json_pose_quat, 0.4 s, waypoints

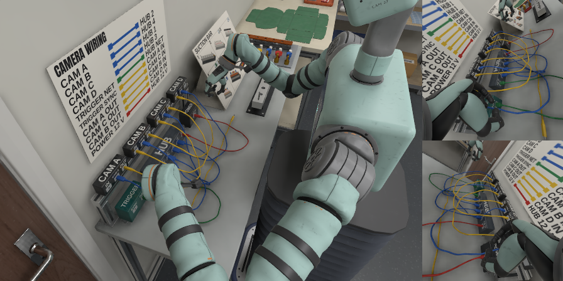R 435 -201 163, -1 1 -100, 69 72 0, 6, tips 15 26 90, 15 53 92, 6 36 62. L 417 256 160, -1 -1 -100, -72 70 1, 6, tips 15 -26 90, 15 -53 92, 5 -36 62. Base. Camera 140 629 829, 24 -65 -72, -94 -35 0
{"right": {"position": [0.435, -0.201, 0.163], "rotation": [0.009, -0.372, -0.928, -0.003], "gripper": 0.006, "thumb": [0.015, 0.026, 0.090], "index": [0.015, 0.053, 0.092], "middle": [0.006, 0.036, 0.062]}, "left": {"position": [0.417, 0.256, 0.160], "rotation": [0.008, 0.388, -0.921, 0.000], "gripper": 0.006, "thumb": [0.015, -0.026, 0.090], "index": [0.015, -0.053, 0.092], "middle": [0.005, -0.036, 0.062]}, "base": [0.000, 0.000, 0.000]}

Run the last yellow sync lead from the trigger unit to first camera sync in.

{"right": {"position": [0.402, -0.244, 0.146], "rotation": [0.003, -0.530, -0.848, 0.000]}, "left": {"position": [0.384, 0.295, 0.133], "rotation": [0.008, 0.546, -0.837, -0.002], "gripper": 0.007, "thumb": [0.014, -0.025, 0.090], "index": [0.015, -0.054, 0.092]}}
